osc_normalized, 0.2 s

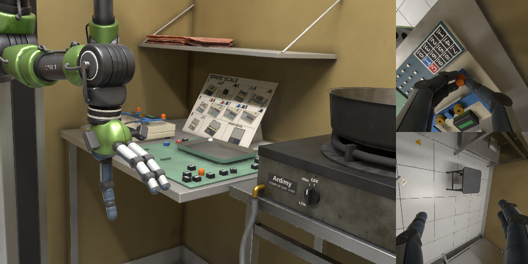R 335 -397 148, 48 -34 -81, 66 -47 59, 126, tips 0 -75 146, 12 74 147, -12 74 147. L -31 728 117, 0 -9 -100, -1 100 -9, 9, tips 0 13 144, 12 -13 146, -12 -12 146. Base. Camera 498 -1076 423, -8 97 -21, 99 9 5

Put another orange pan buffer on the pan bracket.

[0.000, 0.000, 0.000, 0.000, 0.000, 0.000, -1.00, 0.000, 0.000, 0.000, 0.000, 0.000, 0.000, 0.000, 0.000, 0.000, 0.005, -0.006, 0.003, 0.000, 0.000, 0.000, 1.00, 0.000, 0.000, 0.000, 0.000, 0.000, 0.000, 0.000, 0.000, 0.000, 0.000, 0.000, 0.000]
